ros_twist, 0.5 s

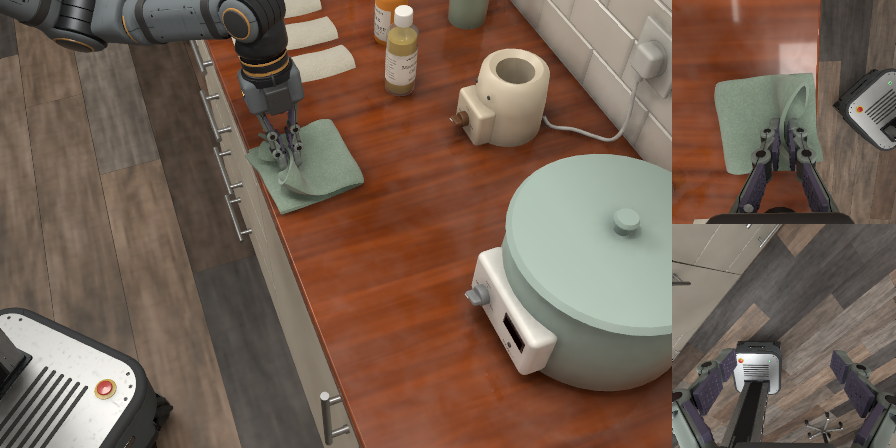R 641 -216 944, 0 0 -100, 0 -100 0, 106. L 528 362 927, 19 -10 -98, -70 -71 -6, 7. Camera 916 -246 1707, -28 53 -80, 90 43 -3

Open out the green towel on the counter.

right_twist: {linear: {x: 0.000, y: 0.001, z: 0.000}, angular: {x: 0.00, y: 0.00, z: 0.00}}
right_gripper: {position: 0.106}
left_twist: {linear: {x: 0.104, y: 0.106, z: 0.060}, angular: {x: 0.01, y: 0.16, z: 0.01}}
left_gripper: {position: 0.004}
